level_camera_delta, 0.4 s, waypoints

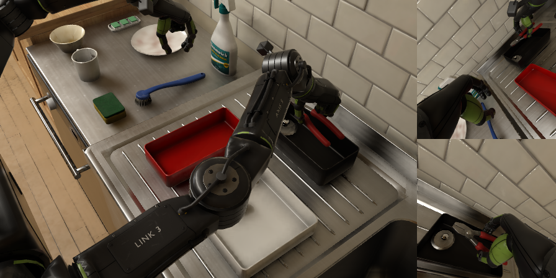R 233 668 705, 5 100 5, 91 -7 41, 42, tips 15 19 124, 24 75 125, 7 77 125, -10 42 56, -22 42 51. L -86 584 865, -1 100 -1, -92 -1 -39, 28, tips 16 -25 124, 24 -68 125, 6 -68 125, -10 -40 66, -21 -39 60. Camera 1688, -1 73 69, 100 2 0

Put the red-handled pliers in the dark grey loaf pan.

R512502500500506499486t502527493i499487498m499488497r500500500l500500500 L500500499500500500499t500500500m500500500r500500500l500500500
